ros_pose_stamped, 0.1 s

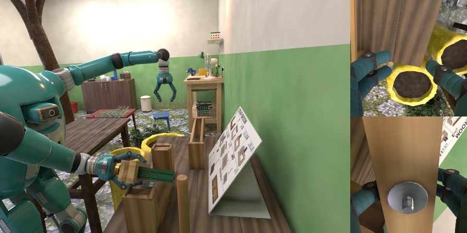R 558 -80 135, 98 13 -16, 6 54 84, 53, tips 0 -36 145, 12 34 146, -12 34 146. L 534 426 284, 0 0 -100, -98 -22 0, 46, tips 0 32 145, 12 -31 146, -12 -31 146. Base. Camera 824 -663 504, -21 94 -28, 98 20 -6
right_pose: {position: {x: 0.5584, y: -0.0802, z: 0.1348}, orientation: {x: 0.324, y: 0.689, z: 0.353, w: 0.543}}
right_gripper: {position: 0.0532}
right_thumb: {thumb_x: 0.0000, thumb_y: -0.0364, thumb_z: 0.1451}
right_index: {index_x: 0.0115, index_y: 0.0339, index_z: 0.1463}
right_middle: {middle_x: -0.0115, middle_y: 0.0339, middle_z: 0.1464}
left_pose: {position: {x: 0.5343, y: 0.4258, z: 0.2838}, orientation: {x: -0.780, y: 0.625, z: 0.000, w: 0.001}}
left_gripper: {position: 0.0458}
left_thumb: {thumb_x: 0.0000, thumb_y: 0.0320, thumb_z: 0.1451}
left_index: {index_x: 0.0115, index_y: -0.0309, index_z: 0.1464}
left_middle: {middle_x: -0.0115, middle_y: -0.0310, middle_z: 0.1461}
base: {forward: 0.0000, left: 0.0000, turn_left: 0.000}

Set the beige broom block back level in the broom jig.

right_pose: {position: {x: 0.5584, y: -0.0803, z: 0.1397}, orientation: {x: 0.324, y: 0.689, z: 0.354, w: 0.543}}
right_gripper: {position: 0.0384}
right_thumb: {thumb_x: 0.0000, thumb_y: 0.0013, thumb_z: 0.1313}
right_index: {index_x: 0.0115, index_y: 0.0052, index_z: 0.1382}
right_middle: {middle_x: -0.0115, middle_y: 0.0041, middle_z: 0.1374}
left_pose: {position: {x: 0.5338, y: 0.4259, z: 0.2834}, orientation: {x: -0.780, y: 0.625, z: 0.000, w: 0.001}}
left_gripper: {position: 0.0460}
left_thumb: {thumb_x: 0.0000, thumb_y: 0.0321, thumb_z: 0.1450}
left_index: {index_x: 0.0115, index_y: -0.0316, index_z: 0.1463}
left_middle: {middle_x: -0.0115, middle_y: -0.0311, middle_z: 0.1461}
